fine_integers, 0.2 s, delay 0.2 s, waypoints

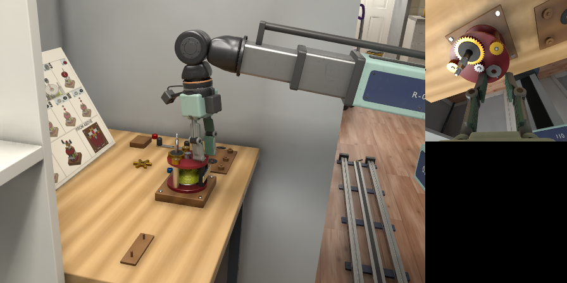R 648 -18 102, -14 8 -99, -50 -87 0, 32. Base. Camera 557 847 466, 8 -93 -36, -99 -10 4
64825,-1844,10160,-29846,7983,2503,3174,0,0,0

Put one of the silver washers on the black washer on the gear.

64888,-1808,10062,-29891,7981,2373,2086,-11,-57,2
